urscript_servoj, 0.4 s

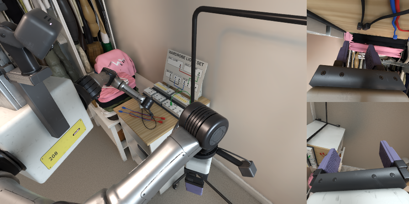R joints 96 4 -71 61 -94 110 -122, 603 13 496, 0 0 -100, 0 -100 0, 94. L joints -56 54 18 103 20 -99 -37, 44 670 72, -57 59 -57, -72 -70 0, 40. Torso joints 531. Base. Camera 639 -239 937, -38 68 -63, 91 40 -12
servoj([1.6836, 0.0666, -1.2454, 1.0640, -1.6341, 1.9160, -2.1368]) # right
rq_move(0) # right
servoj([-0.9784, 0.9446, 0.3187, 1.8008, 0.3413, -1.7320, -0.6428]) # left
rq_move(147) # left
set_torso([0.531])
set_base([0.000, 0.000, 0.0000])

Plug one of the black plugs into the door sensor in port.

servoj([-0.8662, 0.9352, 0.2037, 1.6717, 0.3108, -1.6626, -0.6466]) # left
rq_move(189) # left
set_base([0.000, 0.000, 0.0003])
